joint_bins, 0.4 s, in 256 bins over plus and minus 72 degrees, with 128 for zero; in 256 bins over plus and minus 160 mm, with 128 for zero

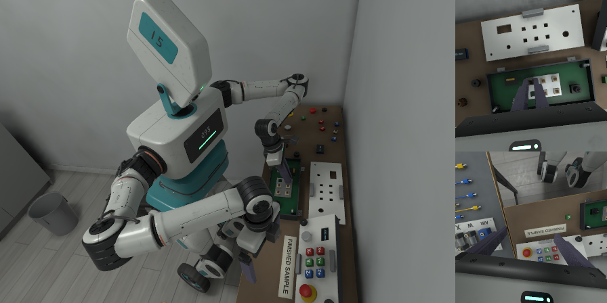R joints 119 45 -107 97 -70 91 -130, 467 -229 170, 0 0 -100, 0 100 0, 128. L joints 84 41 -88 133 -110 98 -71, 373 151 43, 26 9 -96, 31 -95 -1, 15. Torso joints 247. Base. Camera 664 -516 868, -48 57 -67, 84 53 -16

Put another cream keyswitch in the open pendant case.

128 128 128 128 128 128 128 255 127 128 127 128 126 127 128 15 128 128 128 128
